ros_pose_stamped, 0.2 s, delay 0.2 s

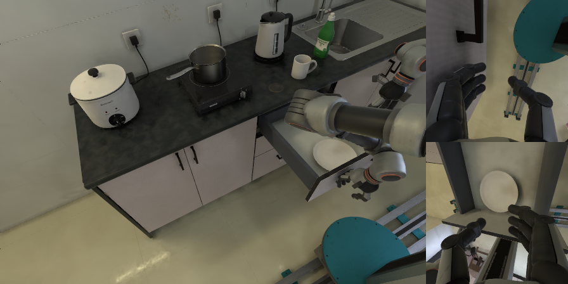R 420 -102 888, 0 37 -93, 0 -93 -37, 40, tips 0 -30 145, 23 28 147, 0 28 147, -23 29 147. L 245 117 733, 17 -1 -98, -98 0 -17, 40, tips 0 30 145, 23 -28 146, 0 -28 146, -23 -29 147. Base. Camera 98 714 1605, 58 -20 -79, -44 -89 -9
right_pose: {position: {x: 0.4202, y: -0.1023, z: 0.8879}, orientation: {x: -0.982, y: 0.001, z: 0.000, w: 0.190}}
right_gripper: {position: 0.0402}
right_thumb: {thumb_x: 0.0000, thumb_y: -0.0298, thumb_z: 0.1446}
right_index: {index_x: 0.0230, index_y: 0.0283, index_z: 0.1465}
right_middle: {middle_x: 0.0000, middle_y: 0.0281, middle_z: 0.1467}
right_ring: {ring_x: -0.0230, ring_y: 0.0287, ring_z: 0.1465}
left_pose: {position: {x: 0.2448, y: 0.1168, z: 0.7325}, orientation: {x: -0.705, y: 0.704, z: -0.064, w: 0.060}}
left_gripper: {position: 0.0402}
left_thumb: {thumb_x: 0.0000, thumb_y: 0.0297, thumb_z: 0.1448}
left_index: {index_x: 0.0230, index_y: -0.0281, index_z: 0.1464}
left_middle: {middle_x: 0.0000, middle_y: -0.0283, middle_z: 0.1465}
left_ring: {ring_x: -0.0230, ring_y: -0.0286, ring_z: 0.1468}
base: {forward: 0.0000, left: 0.0000, turn_left: 0.000}

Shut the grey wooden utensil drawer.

right_gripper: {position: 0.0399}
right_thumb: {thumb_x: 0.0000, thumb_y: -0.0297, thumb_z: 0.1447}
right_index: {index_x: 0.0230, index_y: 0.0282, index_z: 0.1465}
right_middle: {middle_x: 0.0000, middle_y: 0.0284, middle_z: 0.1467}
right_ring: {ring_x: -0.0230, ring_y: 0.0281, ring_z: 0.1465}
left_pose: {position: {x: 0.2593, y: 0.1173, z: 0.7317}, orientation: {x: -0.704, y: 0.703, z: -0.070, w: 0.066}}
left_gripper: {position: 0.0404}
left_thumb: {thumb_x: 0.0000, thumb_y: 0.0301, thumb_z: 0.1449}
left_index: {index_x: 0.0230, index_y: -0.0283, index_z: 0.1462}
left_middle: {middle_x: 0.0000, middle_y: -0.0285, middle_z: 0.1465}
left_ring: {ring_x: -0.0230, ring_y: -0.0289, ring_z: 0.1464}
